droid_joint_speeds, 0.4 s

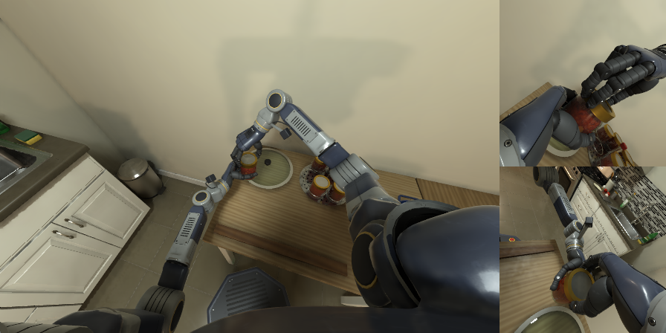R joints 30 63 -59 70 87 -93 -67, 517 -111 247, 0 -1 -100, -16 99 -1, 63, tips 13 9 124, 24 86 125, 6 87 125, -10 43 56, -22 41 51. L joints -16 13 -8 70 99 -30 -13, 517 -127 190, 0 -100 -7, -100 0 0, 53, tips 15 -12 124, 21 -80 125, 4 -79 125, -12 -81 121, -28 -87 109. Torso joints 689. Base. Camera 108 -19 743, 60 -14 -79, -23 -97 0

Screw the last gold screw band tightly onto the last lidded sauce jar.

[0.41, -0.39, -0.18, 1.02, -1.13, 0.57, 2.19, 0.50, 0.002, -0.002, 0.002, 0.000, 0.000, 0.000, 0.000, 0.000, 0.000, 0.000, 0.000, 0.000, 0.000, 0.000, 0.000, 0.00, 0.00, 0.00, -0.01, 0.00, 0.00, 0.00, 0.60, 0.000, 0.000, 0.000, 0.000, 0.000, 0.000, 0.000, 0.000, 0.000, 0.000, 0.000, 0.000, 0.000, 0.000, 0.000, 0.000, 0.000, 0.000, 0.000]
